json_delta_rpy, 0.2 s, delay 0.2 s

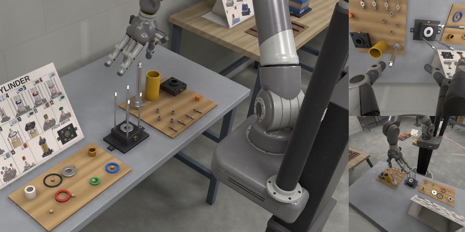R 656 -86 263, 14 5 -99, -1 100 5, 101, tips 0 -67 176, 30 124 157, 0 57 178, -30 125 157. Base. Camera -253 967 1101, 44 -65 -62, -78 -62 10

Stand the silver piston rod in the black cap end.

{"arm": {"position": {"x": 8.0, "y": -13.3, "z": -7.1}, "rotation": {"roll": 0.2, "pitch": 2.2, "yaw": 0.2}, "grip": 0.46, "thumb": {"thumb_x": 0.0, "thumb_y": 4.8, "thumb_z": 0.0}, "middle": {"middle_x": 0.0, "middle_y": -7.4, "middle_z": 0.0}}}
